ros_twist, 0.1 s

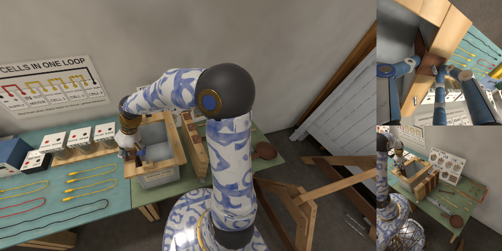R 416 278 220, 1 34 -94, 4 94 34, 25, tips 0 -47 146, 6 5 146, -5 5 147. Base. Camera 16 129 773, 64 -19 -74, -29 -96 0

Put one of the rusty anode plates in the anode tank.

twist: {linear: {x: 0.000, y: 0.000, z: 0.000}, angular: {x: 0.00, y: 0.00, z: 0.00}}
gripper: {position: 0.042}
thumb: {thumb_x: 0.000, thumb_y: -0.110, thumb_z: 0.010}
index: {index_x: 0.260, index_y: 0.150, index_z: 0.060}
middle: {middle_x: -0.270, middle_y: 0.160, middle_z: 0.060}
cmd_vel: {linear: {x: 0.000, y: 0.000}, angular: {z: 0.00}}
